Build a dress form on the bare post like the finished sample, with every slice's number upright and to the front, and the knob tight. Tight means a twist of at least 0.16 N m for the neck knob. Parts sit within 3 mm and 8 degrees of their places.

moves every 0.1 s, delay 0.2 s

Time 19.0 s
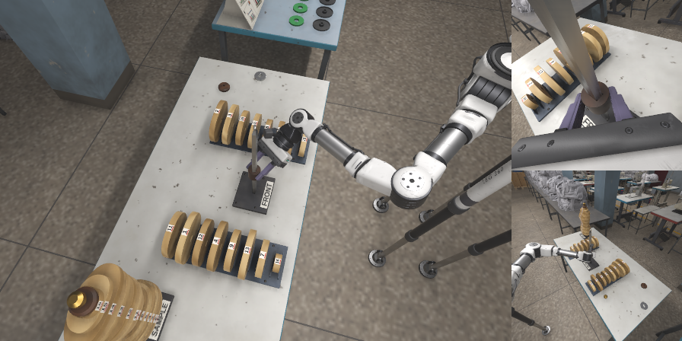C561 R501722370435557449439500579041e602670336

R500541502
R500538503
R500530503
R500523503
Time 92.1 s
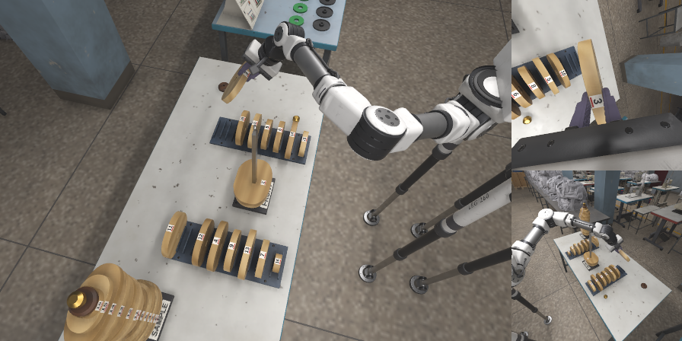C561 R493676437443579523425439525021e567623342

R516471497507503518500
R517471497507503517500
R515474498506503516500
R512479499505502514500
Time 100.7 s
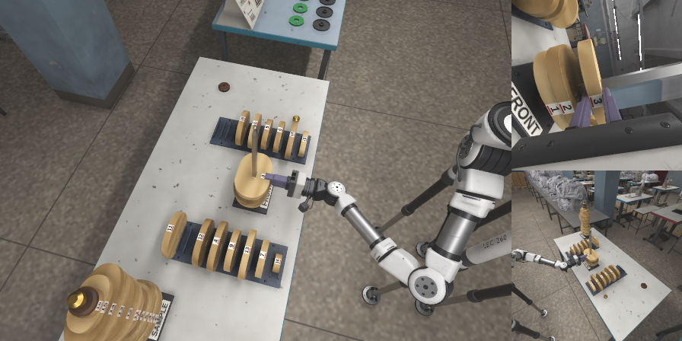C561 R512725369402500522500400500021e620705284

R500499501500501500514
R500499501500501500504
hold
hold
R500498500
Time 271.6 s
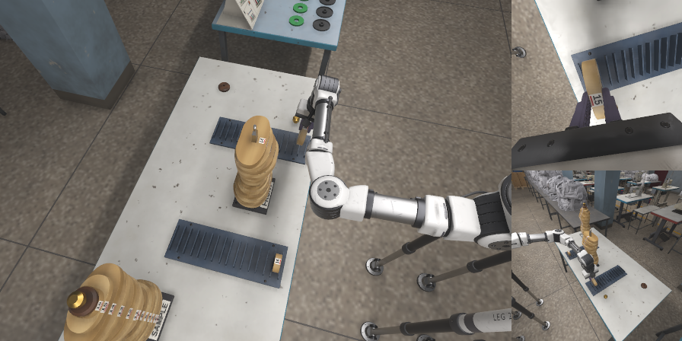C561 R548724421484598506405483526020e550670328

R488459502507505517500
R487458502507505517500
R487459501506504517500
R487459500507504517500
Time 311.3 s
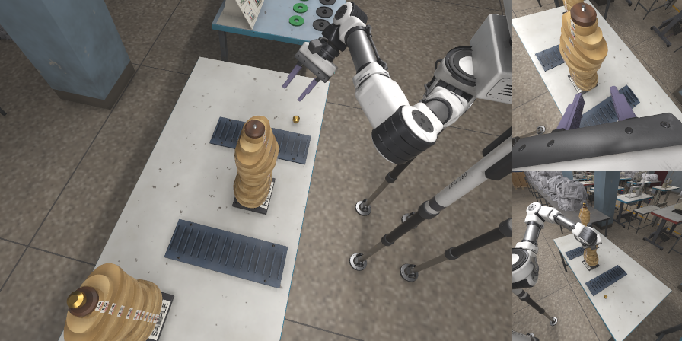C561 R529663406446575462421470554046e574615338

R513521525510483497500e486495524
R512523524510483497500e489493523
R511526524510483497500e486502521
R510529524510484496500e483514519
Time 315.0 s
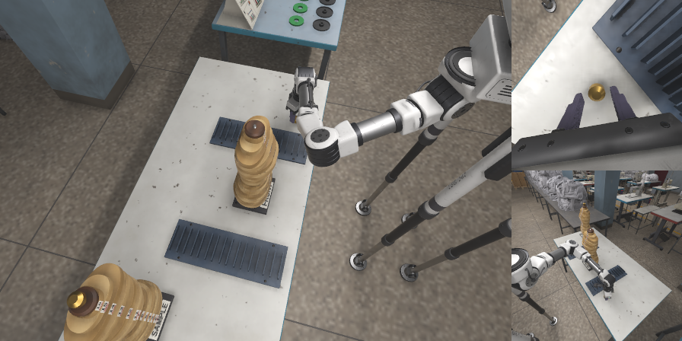C561 R546754456500600500431500427046e551674368

hold
R500502500
hold
hold
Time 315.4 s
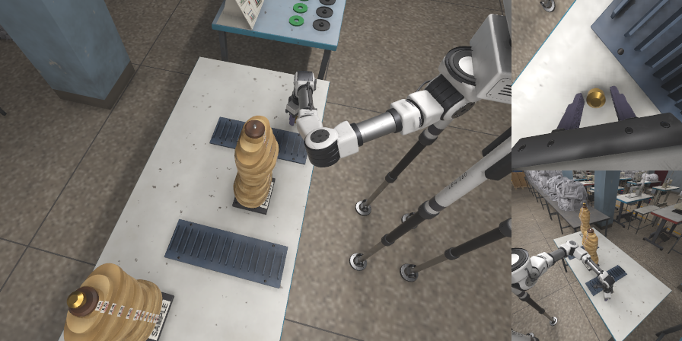C561 R546758456500600500431500427046e551675368

hold
R500500500500500500460
R501500501500500500460
R501500501500500500460
hold
R500500500500500500460
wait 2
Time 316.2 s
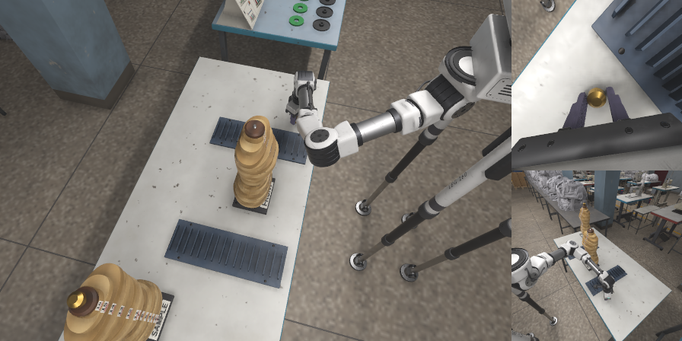C561 R546758456500600500431500427029e551675369

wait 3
R500495500
R500490500
R500483500
R500479500500499500500
R499475498500496500500
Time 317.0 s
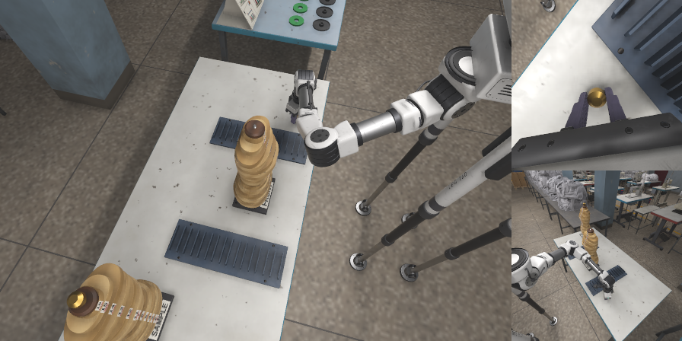C561 R546756456500600500431500427029e551675368

R497473496500493500500
R496470494500489500500e500487491
R495468492500485500500e500484490
R495466489500481500500e501483488
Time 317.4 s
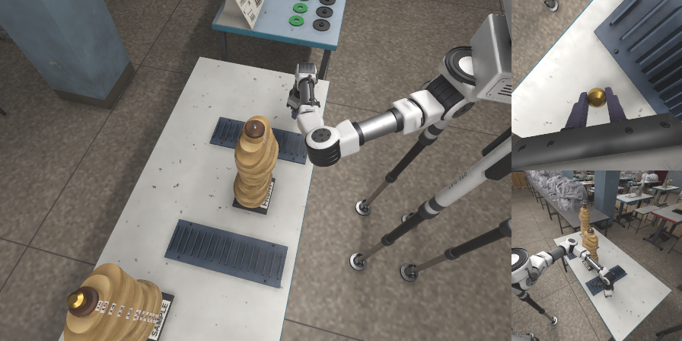C561 R546747455500600500435500424029e551671366

R496463487500480500500
R495462487500480499500
R494462487500480499500
R494464487500480500500
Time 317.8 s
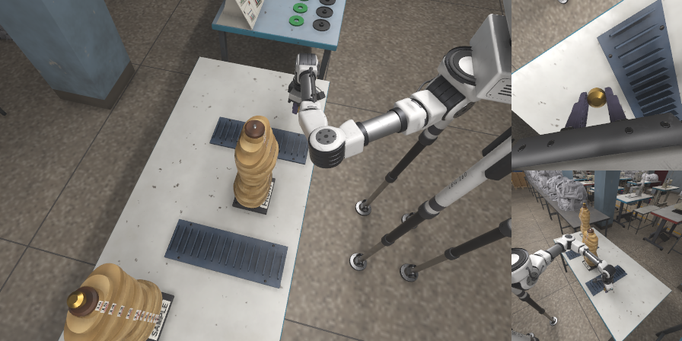C561 R544733451500600501455500411029e551665361

R495464487500480500500e503481489
R495464486500480500500
R495463487500480500500
R495463487500480500500
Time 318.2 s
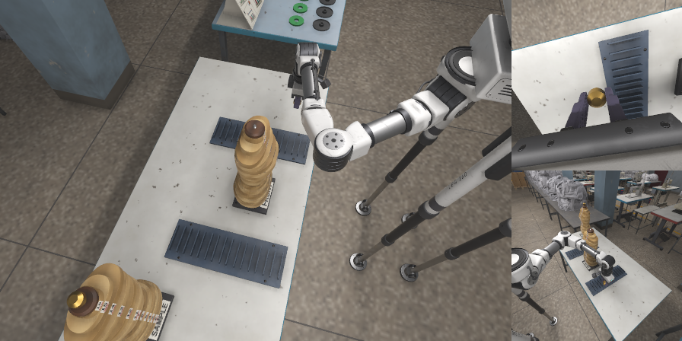C561 R542718446500600501482501402029e553659356

R495463487500480499500
R495463487500480499500
R494463488500479500500e505479491
R494464488499479500500e505476492
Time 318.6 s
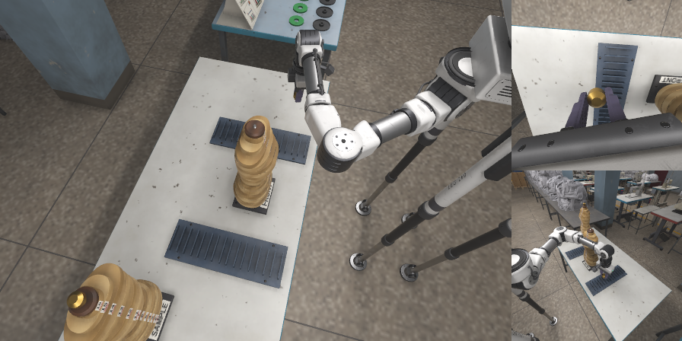C561 R540703440500600501510501401029e555652351

R494464487499480500500
R493465485500480499500e508477491
R492464484500480500500e513464487
R492467482500480500500e514464489
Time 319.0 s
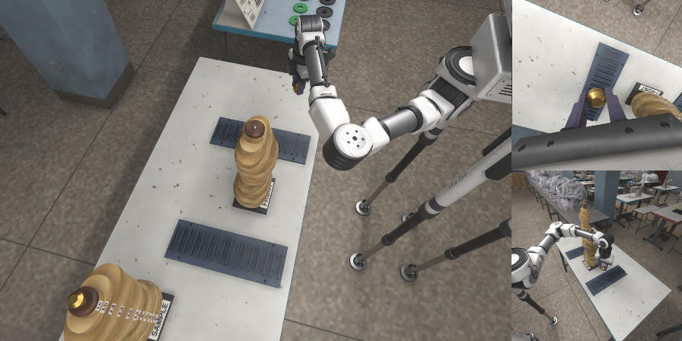C561 R538689435500600500538500408029e557644348

R492470482500480500500e514473488
R490473481500480500500e512483489
R487474480500480500500e512485490
R486474478500480500500e512485491
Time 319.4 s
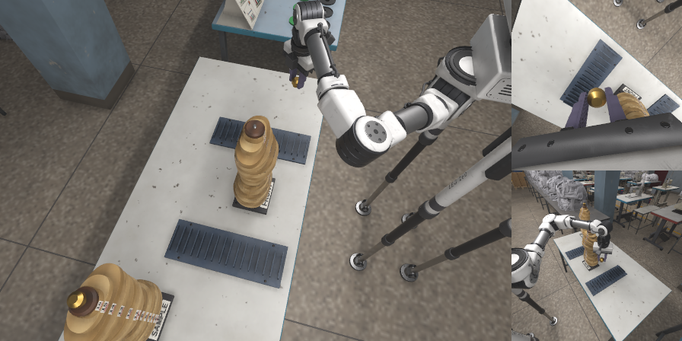C561 R536677429500600501559501420029e563631343

R485475477500480500500e512486491
R484476476500480500500e512486491
R483479474500480500500e512487492
R482480473500480500500
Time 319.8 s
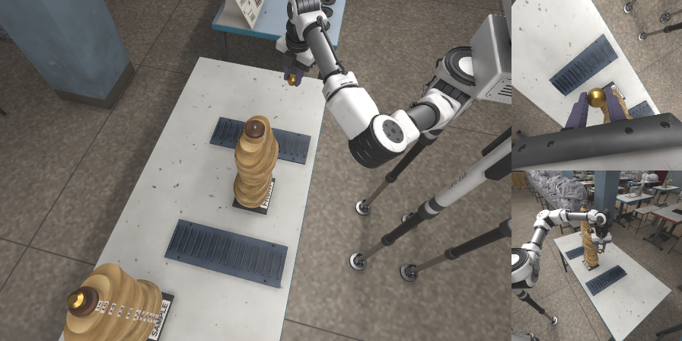C561 R530665420500600501582501442029e567625340

R481481471500480500500
R480481471500480500500
R480482471500479500500
R480482471500479500500
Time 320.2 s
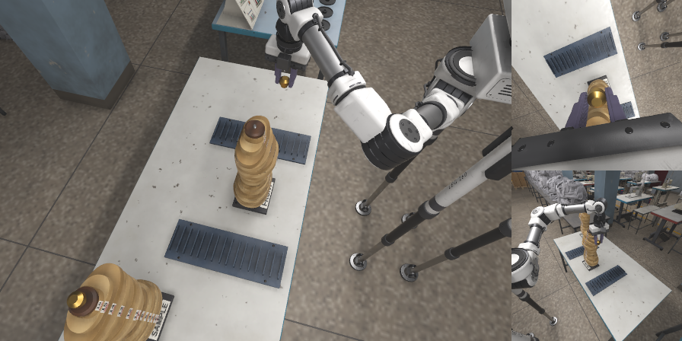C561 R523657409500600501594501467029e572621336

R480483469499480500500e509488498
R481485468499480500500e509488498
R482488469500480500500e508491497
R484492470500481500500e507495496
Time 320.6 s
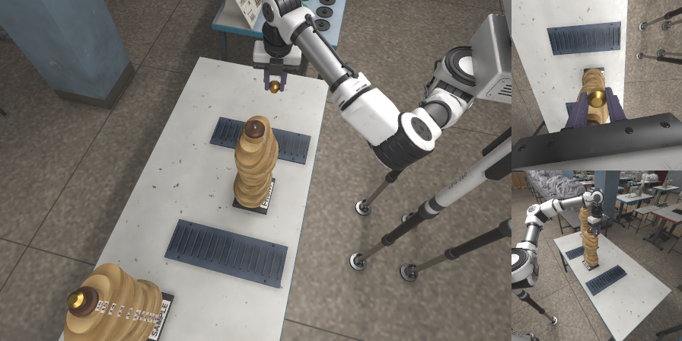C561 R515650397500600501600500496029e576617335

R485497471500482500500e506498496
R487503471500483500500e506500495
R488506472500483500500
R489507474499484500500
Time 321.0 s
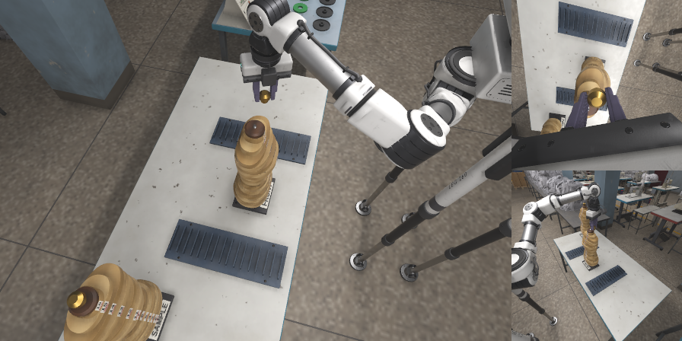C561 R509646384500600501597500522029e578615334

R491507478499486501500
R493506484500490501500
R496504490500494500500
R498501495
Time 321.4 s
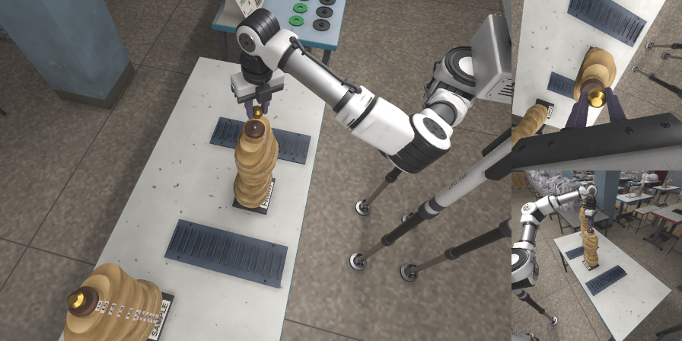C561 R504649374500600501590500543029e580616332

hold
hold
hold
R501502500
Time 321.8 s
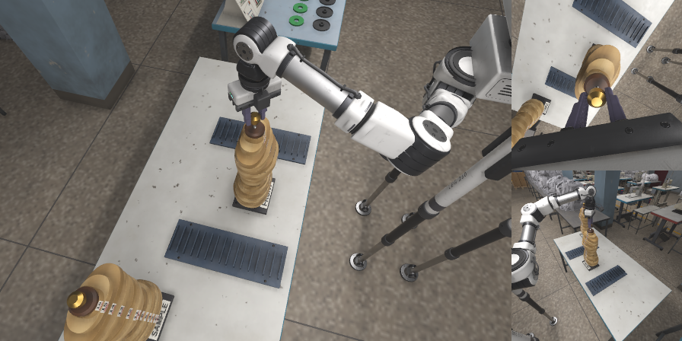C561 R503650371500600501588500548029e580616331

R501504500
R501505500
R500504500
R500503500
R500503500
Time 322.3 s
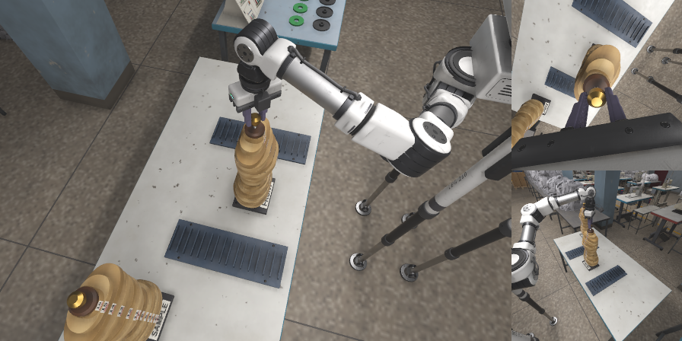C561 R504651371500600501588500548029e581617331

R501503500
R501503500
R501503500
hold
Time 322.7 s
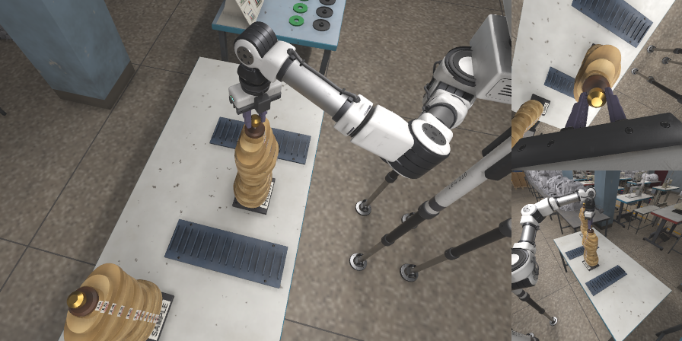C561 R504653371500600501588500548029e581618330

R502502501
hold
hold
R502502501500507500500
R502502501500515500500
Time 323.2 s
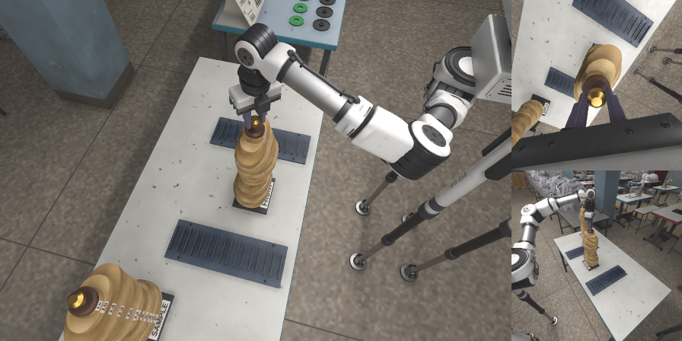C561 R503653371499600501588500548029e581618330

R502502501500527500500e499505498
R502502500500535499500
R502502500500540499500
R502502500500541499500e498509498
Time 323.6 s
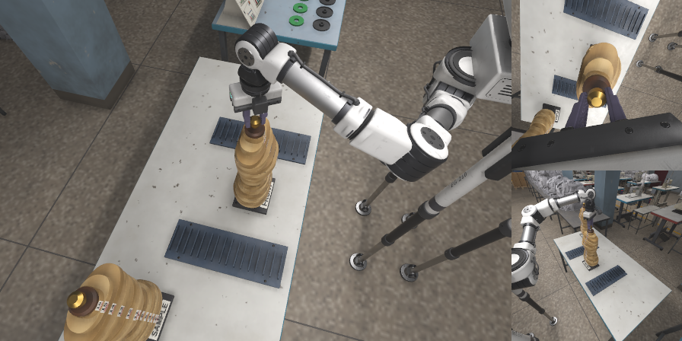C561 R504653371499600501597501524029e580619330

R502502500500541499500
R502502500500541500500e500499500
R501502500500541500500e503495500
R501502500500541500500
